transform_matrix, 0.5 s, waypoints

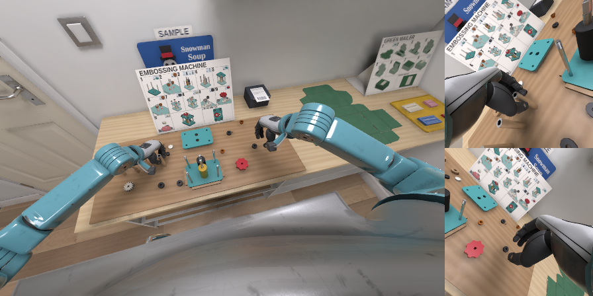R 379 -237 183, 0 0 -100, 100 8 0, 26, tips 15 26 124, 24 67 125, 7 67 126. L 460 164 73, 1 0 -100, -92 38 -2, 12, tips 15 -34 124, 24 -61 125, 6 -60 125. Base. Camera 112 -17 623, 52 -13 -85, -24 -97 0
right matrix: -0.080 0.997 0.001 0.379 0.997 0.080 -0.003 -0.237 -0.003 0.001 -1.000 0.183; gripper: 0.026; thumb: 0.015 0.026 0.124; index: 0.024 0.067 0.125; middle: 0.007 0.067 0.126
left matrix: -0.383 -0.923 0.015 0.460 -0.924 0.383 -0.004 0.164 -0.002 -0.015 -1.000 0.073; gripper: 0.012; thumb: 0.015 -0.034 0.124; index: 0.024 -0.061 0.125; middle: 0.006 -0.060 0.125
base: 0.000 0.000 0.000

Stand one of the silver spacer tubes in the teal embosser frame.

right thumb: 0.015 0.027 0.124; middle: 0.007 0.066 0.126
left matrix: -0.383 -0.924 0.015 0.460 -0.924 0.383 -0.003 0.164 -0.002 -0.015 -1.000 0.087; gripper: 0.000; thumb: 0.018 -0.063 0.111; index: 0.021 -0.045 0.118; middle: 0.005 -0.046 0.118
